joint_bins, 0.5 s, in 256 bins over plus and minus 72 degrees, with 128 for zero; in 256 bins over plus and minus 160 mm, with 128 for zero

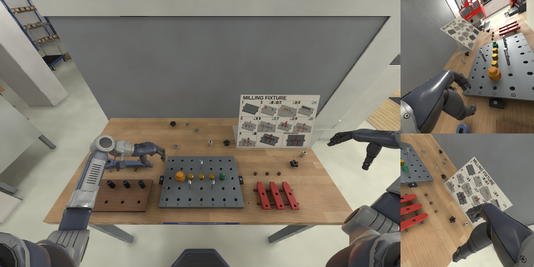R joints 63 57 -10 71 49 -112 -57, 431 -540 1094, 0 0 -100, 90 43 0, 96, tips 15 -12 123, 21 106 124, 4 106 125, -13 107 122, -28 104 102. L joints 56 36 -54 81 73 -81 -55, 499 203 943, -1 -23 -97, -54 82 -19, 43, tips 15 -18 124, 24 -76 125, 7 -76 125, -10 -40 66, -21 -39 59. Torso joints 668. Base. Head 0 46. Camera 114 -1 1531, 70 0 -72, 0 -100 0

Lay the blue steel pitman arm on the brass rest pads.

128 128 128 128 128 128 128 255 128 128 128 128 128 128 128 128 128 128 128 128 128 128 128 138 127 134 123 122 134 147 116 128 128 128 128 128 128 128 128 128 128 128 128 128 128 128 128 128 128 128 128 128
